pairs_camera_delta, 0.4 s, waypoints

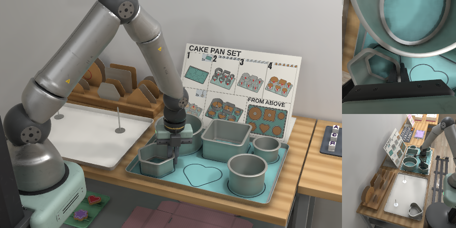R 5 147 1512, -4 87 48, 99 -2 13, 7. Base. Camera 1736, -3 -87 -49

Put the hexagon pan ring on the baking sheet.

position x=+1 y=+8 z=+3 grip=-7 | base forward=+0 left=+0 turn_left=+0.0
